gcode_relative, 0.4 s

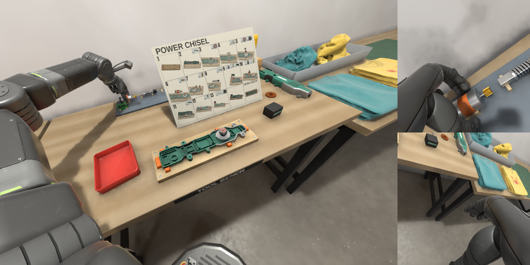R 332 -335 204, 0 0 -100, 97 26 0, 96, tips 15 -12 123, 21 106 124, 4 106 125, -13 107 122, -28 104 102. L 530 707 37, 0 0 -100, -64 -77 0, 48, tips 15 -15 124, 23 -79 125, 6 -78 125, -10 -40 66, -22 -39 60. Base. Head 29 35. Camera 170 43 378, 58 39 -71, 47 -88 -10

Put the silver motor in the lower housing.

T2 G91 G1 X0.0 Y0.0 Z0.0 A0.0 B0.0 C0.0 S35.8
T2 M100 (thumb) 0.1 -6.7 0.0
T2 M100 (index) 0.0 7.4 0.0
T2 M100 (middle) 0.0 6.9 -0.1
